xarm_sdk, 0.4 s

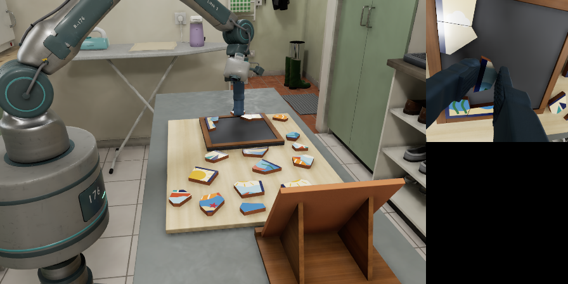R 546 311 934, 3 -23 -97, 8 -97 23, 24. Base. Camera 599 -777 1355, -11 89 -44, 99 12 -2
arm.set_servo_cartesian([546.4, 310.7, 934.2, 166.5, -0.4, 5.1])
arm.set_gripper_position(225)
base.move(0.0, 0.0, 0.0)

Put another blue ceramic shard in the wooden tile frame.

arm.set_servo_cartesian([527.8, 358.8, 923.4, 166.8, -0.5, 14.5])
arm.set_gripper_position(179)
base.move(0.0, 0.1, 0.0)
